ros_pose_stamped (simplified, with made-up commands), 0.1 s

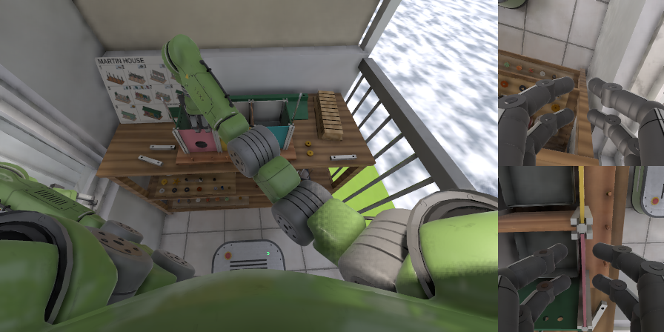R 571 149 190, 3 1 -100, -100 1 -3, 24, tips 19 -20 147, 18 20 147, -18 19 146, -18 -19 147. L 294 583 62, 0 0 -100, -24 97 0, 13, tips 19 14 146, 18 -15 146, -18 -14 146, -18 15 147. Base. Camera 100 0 670, 50 -3 -86, -5 -100 0
right_pose: {position: {x: 0.5706, y: 0.1488, z: 0.1905}, orientation: {x: -0.705, y: 0.709, z: -0.007, w: 0.012}}
right_gripper: {position: 0.0240}
right_thumb: {thumb_x: 0.0186, thumb_y: -0.0204, thumb_z: 0.1466}
right_index: {index_x: 0.0184, index_y: 0.0196, index_z: 0.1467}
right_middle: {middle_x: -0.0184, middle_y: 0.0195, middle_z: 0.1464}
right_ring: {ring_x: -0.0184, ring_y: -0.0192, ring_z: 0.1466}
left_pose: {position: {x: 0.2942, y: 0.5831, z: 0.0615}, orientation: {x: 0.123, y: -0.992, z: 0.000, w: 0.000}}
left_gripper: {position: 0.0129}
left_thumb: {thumb_x: 0.0185, thumb_y: 0.0143, thumb_z: 0.1462}
left_index: {index_x: 0.0184, index_y: -0.0146, index_z: 0.1464}
left_middle: {middle_x: -0.0184, middle_y: -0.0145, middle_z: 0.1464}
left_ring: {ring_x: -0.0184, ring_y: 0.0147, ring_z: 0.1468}
base: {forward: 0.0000, left: 0.0000, turn_left: 0.000}

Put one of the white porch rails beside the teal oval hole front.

right_pose: {position: {x: 0.5779, y: 0.1245, z: 0.2060}, orientation: {x: -0.686, y: 0.728, z: -0.011, w: 0.014}}
right_gripper: {position: 0.0543}
right_thumb: {thumb_x: 0.0186, thumb_y: -0.0370, thumb_z: 0.1466}
right_index: {index_x: 0.0184, index_y: 0.0372, index_z: 0.1467}
right_middle: {middle_x: -0.0184, middle_y: 0.0371, middle_z: 0.1464}
right_ring: {ring_x: -0.0184, ring_y: -0.0370, ring_z: 0.1467}
left_pose: {position: {x: 0.2944, y: 0.5830, z: 0.0615}, orientation: {x: 0.123, y: -0.992, z: 0.000, w: 0.000}}
left_gripper: {position: 0.0132}
left_index: {index_x: 0.0184, index_y: -0.0146, index_z: 0.1465}
left_middle: {middle_x: -0.0184, middle_y: -0.0150, middle_z: 0.1467}
left_ring: {ring_x: -0.0184, ring_y: 0.0148, ring_z: 0.1460}
base: {forward: 0.0000, left: -0.0001, turn_left: 0.000}
